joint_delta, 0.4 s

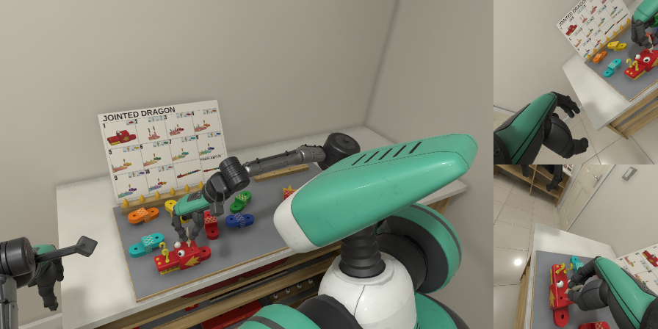R joints 126 23 -88 105 77 -66 48, 531 93 114, 1 2 -100, 77 63 2, 1, tips 16 39 124, 23 54 125, 6 56 126, -10 43 56, -22 42 51. L joints 86 91 -39 106 100 -78 -2, 522 404 172, 0 0 -100, -94 34 0, 49, tips 15 -15 125, 24 -79 126, 6 -78 125, -10 -40 66, -21 -39 60. Torso joints 81. Base. Camera -4 438 726, 60 -60 -53, -68 -73 6

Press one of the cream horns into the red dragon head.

R499526486566434512551499t500508498i499498499m500493497r500500500l500500500 L500500500499500500499501t500499500i500500500m500500500r500501500l500500500 B500500500
